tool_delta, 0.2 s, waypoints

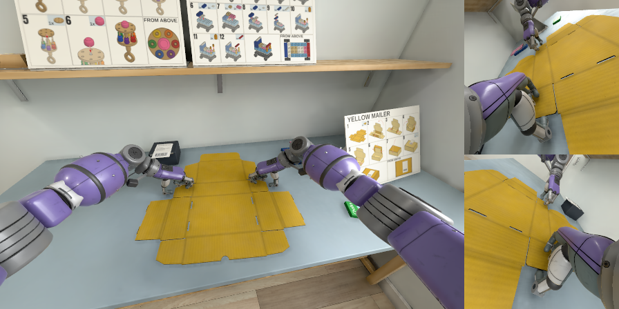R 127 480 453, -7 100 1, -98 -7 17, 30, tips 16 16 107, 16 78 108, 6 43 74, -10 40 66. L -209 480 421, 6 100 3, -93 7 -35, 30, tips 16 -16 107, 16 -78 107, 6 -43 74, -10 -40 66. Base. Head -6 35. Camera 479, 0 58 82, 100 0 0

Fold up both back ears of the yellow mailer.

R503509501500500500501t500500500i500501500m500500499r500501500 L502492502500500500499t500500500i500500500m500500500r500500500 B500500500
